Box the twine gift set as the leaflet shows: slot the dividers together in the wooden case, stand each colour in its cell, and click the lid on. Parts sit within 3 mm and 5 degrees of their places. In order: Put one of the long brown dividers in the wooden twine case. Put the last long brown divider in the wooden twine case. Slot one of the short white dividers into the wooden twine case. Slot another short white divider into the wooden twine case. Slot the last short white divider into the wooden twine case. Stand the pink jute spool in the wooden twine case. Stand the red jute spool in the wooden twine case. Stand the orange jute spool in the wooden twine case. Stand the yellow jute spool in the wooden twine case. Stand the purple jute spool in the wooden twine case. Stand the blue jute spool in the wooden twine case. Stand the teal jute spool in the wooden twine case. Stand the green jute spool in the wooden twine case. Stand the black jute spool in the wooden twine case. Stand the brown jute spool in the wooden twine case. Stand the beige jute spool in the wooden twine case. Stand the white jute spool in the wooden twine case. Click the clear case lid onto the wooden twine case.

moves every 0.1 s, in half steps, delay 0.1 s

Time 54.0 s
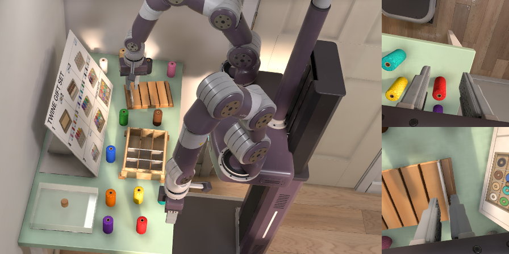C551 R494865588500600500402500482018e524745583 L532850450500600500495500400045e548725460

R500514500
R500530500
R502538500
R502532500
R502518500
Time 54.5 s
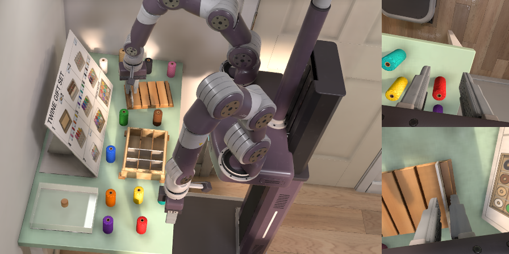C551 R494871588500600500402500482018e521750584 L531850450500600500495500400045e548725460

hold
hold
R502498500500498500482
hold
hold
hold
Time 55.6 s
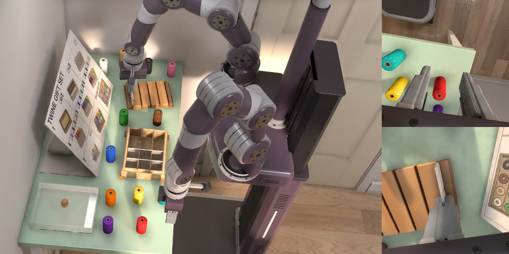C551 R494866588500600500402500481002e524745583 L532850450500600500495500400045e548725460

R505448487500474500500
R508458478500466500500
R512466467500462498500
R515472454500460498500
R519480441500460500500
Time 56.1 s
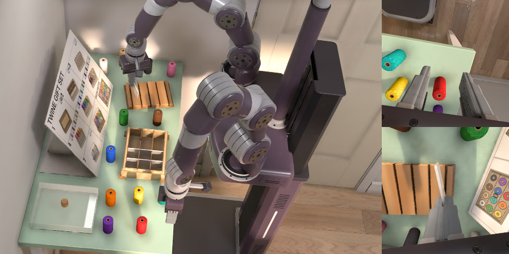C551 R496854582500600500411500455002e530736578 L532850450500600500495500400045e548725460

R523488432500462500500
R524492428500462500500
R526496427500462498500
R526498427498462498500
R525500430498462498500
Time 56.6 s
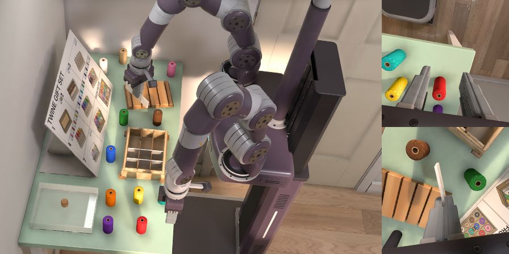C551 R501852565500600501432501427002e534734567 L532850450500600500495500400045e548725460

R525500430498460500500
R524500428498460500500
R526500425498462500500
R528502425498462498500
R526508429498462498500
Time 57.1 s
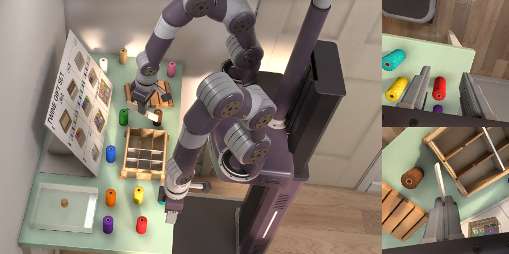C551 R507852548500600501458501409002e537733558 L532850450500600500495500400045e548725460

R524514436498462500500
R518522449498462500500
R513528465498464500500
R508532480500474500500
R504530491500486500500
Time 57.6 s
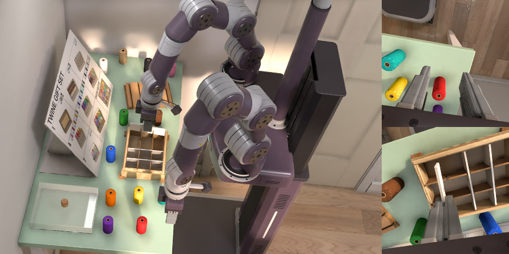C551 R512857533500600500491500400002e537737548 L532850450500600500495500400045e548725460

R502520498
hold
hold
hold
hold
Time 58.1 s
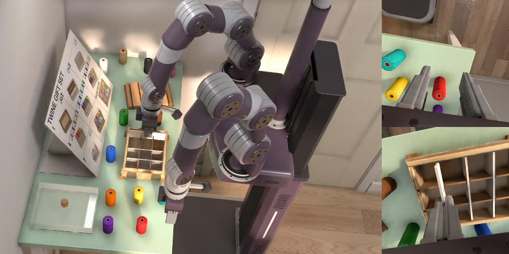C551 R512861532500600500497500400002e535740545 L532850450500600500495500400045e548725460

hold
hold
R503498504
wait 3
R500500500
R500500500500498500500
R502502500
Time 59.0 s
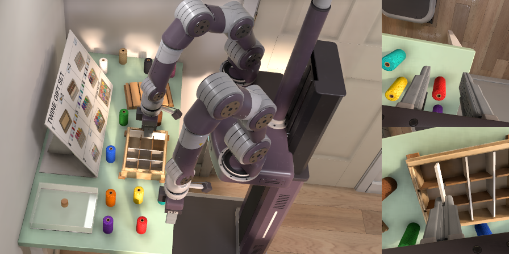C551 R512861532500600500497501400002e535740545 L532850450500600500495500400045e548725460

R502506502
R502510502
R500510502
R500508502
R502508502
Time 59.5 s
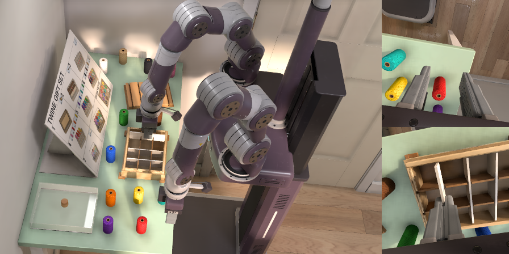C551 R512864532500600501498501400002e534742545 L532850450500600500495500400045e548725460

R502510502
R502510502
R502510502
R502508502
R502510502
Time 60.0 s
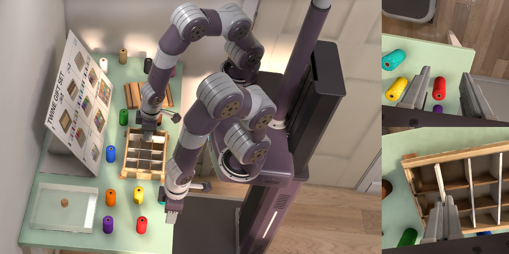C551 R512867532500600501498501400002e532744544 L532850450500600500495500400045e548725460

R502510502
R502510502
R502508502
R502510502
R502510502
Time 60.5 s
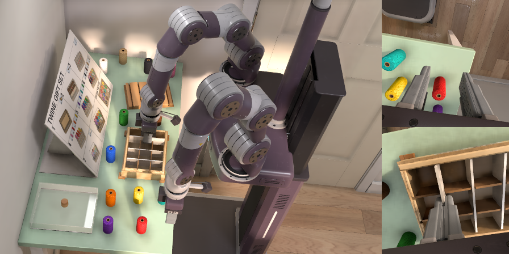C551 R512869532500600501498501400002e531746543 L531850450500600500495500400045e548725460

R502510502
R502508502
R502508502
R502510502
R502508502498500500516
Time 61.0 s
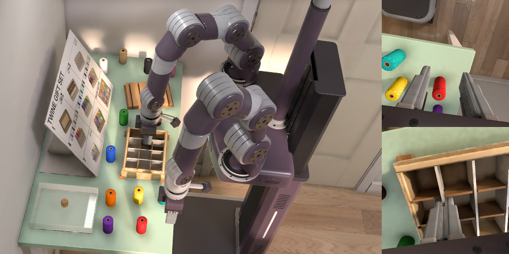C551 R512872532500600501498501400002e530749542 L532850450500600500495500400045e548725460

hold
hold
hold
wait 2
R502472502 L480506502500492500500
R503446505500500500528 L458516502500486500500
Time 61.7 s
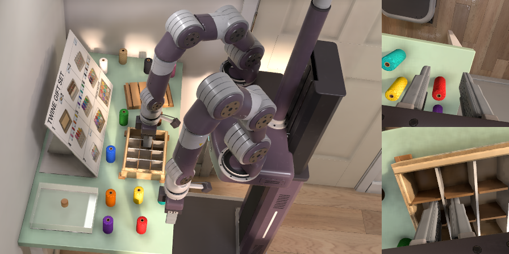C551 R512873532500600500498500400018e529749543 L532850450500600500495500400045e548725460

R505428525500496500500 L433524503500480500500
R510428551502492500500 L424528505500474502500
R521448582502492500500 L434526505500472502500
R527474603502492500500 L456518505500472502500
R529492614500492500500 L478508502498482502500
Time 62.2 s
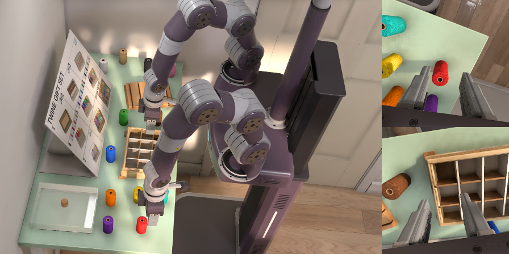C551 R514858541500600500502500400046e537736552 L516857451501600500514500401045e536733459

R530498616502492500500
R530498616502492500500 L500498502500498502500
R531498614502492500500
R529500614502494500500
R530500618504492499500
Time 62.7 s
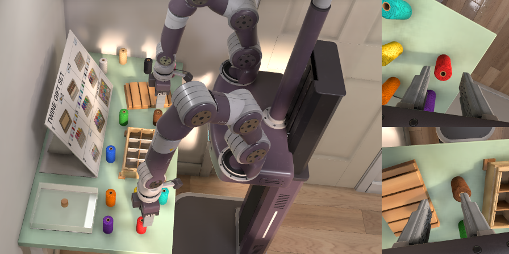C551 R521857572499600499510499400046e539732576 L513858451500600500523500403045e534734459

R532500618504492499500
R532500616504492499500
R530500616502492500500
R532500618502492498500
R531500614504494499500
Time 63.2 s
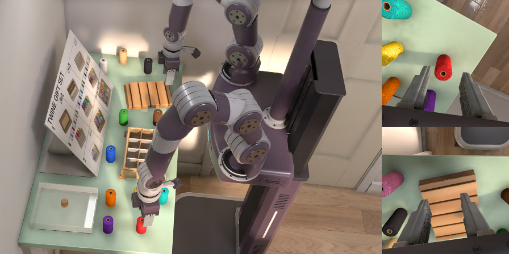C551 R528857601499600498517498401046e544733597 L513858451500600500523500403045e534734459

R530502606504494499500
R525508583504494499500
R518510558504494497500
R510508529
hold
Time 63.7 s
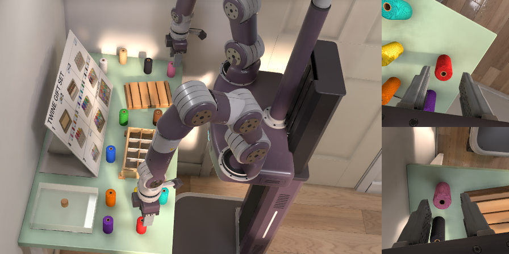C551 R533859622500600499523499403046e548736608 L513858451500600500523500403045e534734459

hold
hold
hold
hold
R502498500
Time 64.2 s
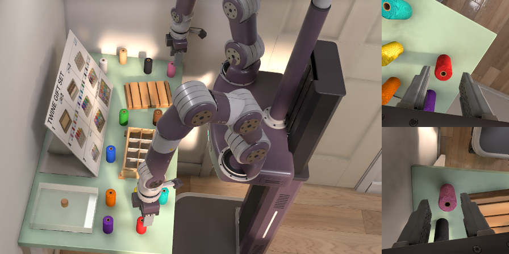C551 R533859623501600500523500403046e548736608 L513858451500600500523500403045e534734459

hold
hold
R501514496
R499530494
R499538494
R500532498 L502498500
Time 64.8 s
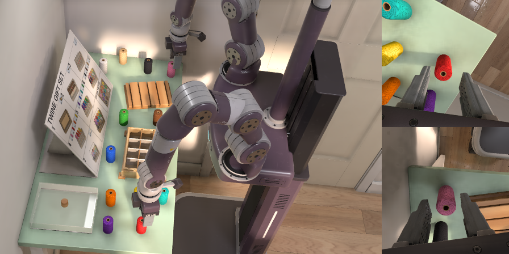C551 R533864622501600500522500403046e545740610 L513858451500600500523500403045e534734459

R502518500500500502500
R502506500
hold
R502498500500500500460
R502498500500500500460
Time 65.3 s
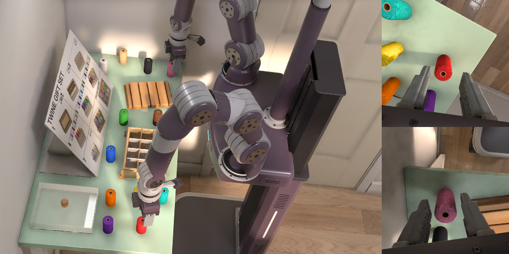C551 R533867622500600500522500403031e544742612 L513858451500600500523500403045e534734459

R502498500500500500469
hold
R502494500
R502474500
R501450496500496500500
R496424482500492500500
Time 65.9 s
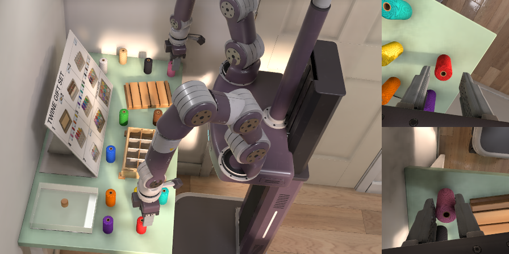C551 R533864622500600500523500403030e546738609 L513858451500600500523500403045e534734459

R491410465500488500500
R483420438500484500500
R479442415498484498500
R473468399498484498500
R472488391496486501500
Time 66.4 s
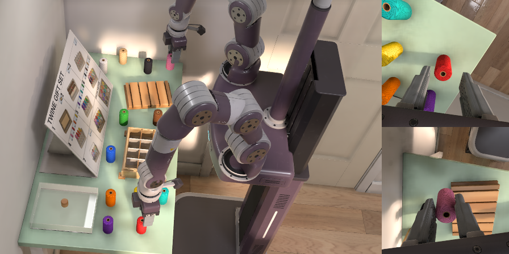C551 R530846611500600502533501405030e552726594 L513858451500600500523500403045e534734459

R471498389496488501500
R471498389496488501500
R471500388496486501500
R473500387496486501500
R473500387496488501500
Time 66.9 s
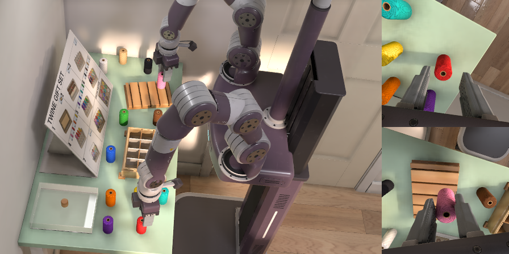C551 R521845580501600502545501411030e548724575 L513858451500600500523500403045e534734459

R471500389496488501500
R473500389496488501500
R473500389496488501500
R473498389496488501500
R473500389496486501500
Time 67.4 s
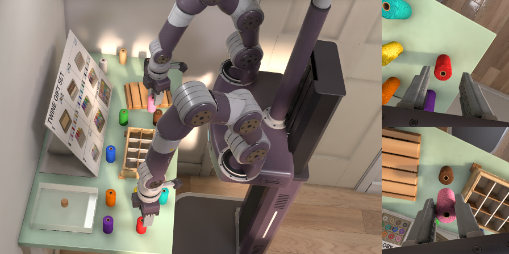C551 R514845552500600502554502416030e545727560 L513858451500600500523500403045e534734459

R473500389496486501500
R471500389496488499500
R471500389496488499500
R474500393498488500500
R475504399498490500500
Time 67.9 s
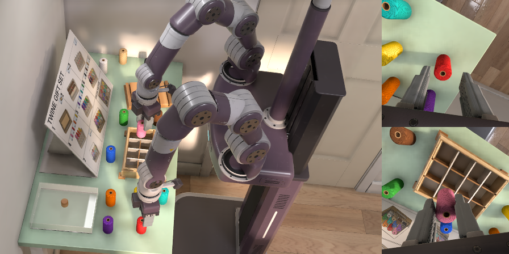C551 R506845524501600501563500422030e541733545 L513858451500600500523500403045e534734459

R477508409498490500500
R485514436496492501500
R493516465496492503500
R497512486
hold
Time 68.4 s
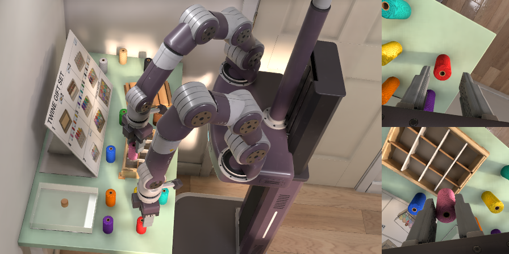C551 R502848508500600500568500427030e538739537 L513858451500600500523500403045e534734459

R502500502500500500500
R502498502
hold
R502500502
R503510504
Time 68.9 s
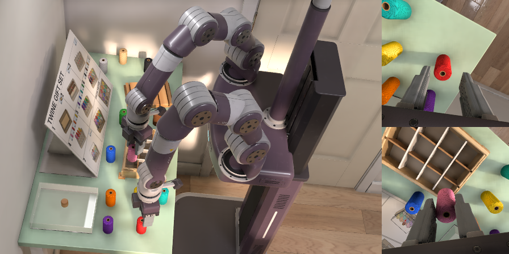C551 R502848507500600500569500428030e538740536 L513858451500600500523500403045e534734459

R501524504 L502500502
R501544504 L499512504
R503558504 L497526505
R502560502 L497534505
R502550502 L498536502
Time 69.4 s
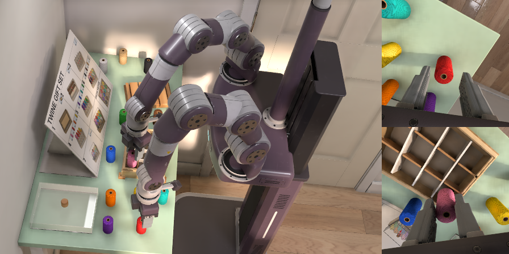C551 R502859507500600501569500428030e535745534 L512862451500600500522500403045e532736459

R502534502 L503534504
R502520502 L502526502
R502508502 L502514502
L502504502
hold
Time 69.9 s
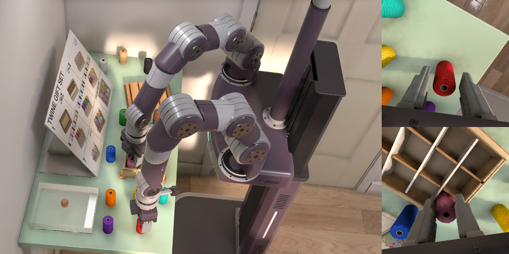C551 R502865507500600500569500428030e532751532 L512869451500600500523500403045e527743457

R502502502500500500515 L502498502500500500460
R502502502500500500513 L500498502500500500460
R502498502 L500496502500500500466
hold
L502498502
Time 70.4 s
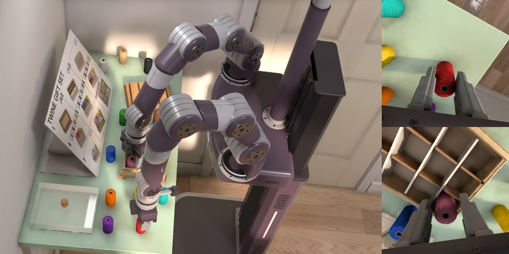C551 R502866507500600500569500428043e532751532 L512868451500600500523500403030e527743457

hold
hold
R500498502
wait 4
R503498504 L500496502
hold
hold
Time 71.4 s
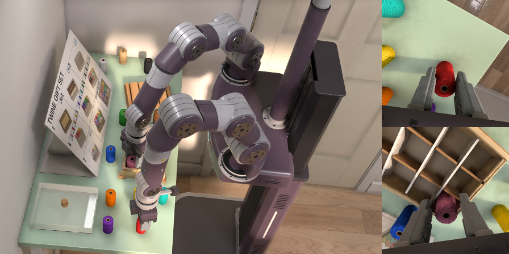C551 R502865507500600500569500428043e532751532 L512868451500600500523500403030e527743457

L503498504
hold
R500486502 L502486502
R500466502 L502464502
R501442506500500500505 L502440510500494500500
R499424515 L500418522500484500500
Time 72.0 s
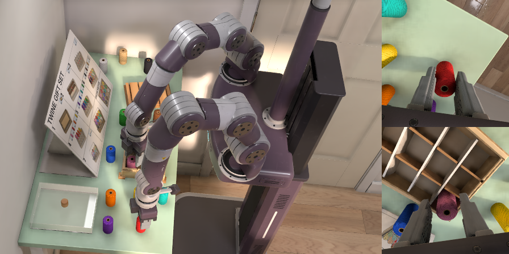C551 R502861508500600500569500428043e534747534 L512864452500600500523500403030e531737459

R491436538 L495414544500478500500
R480470571 L490428569500476500500
R473500597 L486454591502478498500
R468510604 L482476602502480500500
R470510604 L483492608502480500500
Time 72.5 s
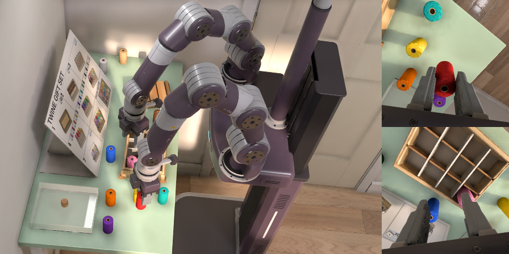C551 R497852523500600500569500428048e533740546 L510847467500600499541499409030e539726474

R472508606502502500503 L483498609504480499500
R472508606 L483498609504482501500
R472508606502500502494 L483498608504482501500
R472510604 L483498608502482502500
R472510604 L483500608502484500500
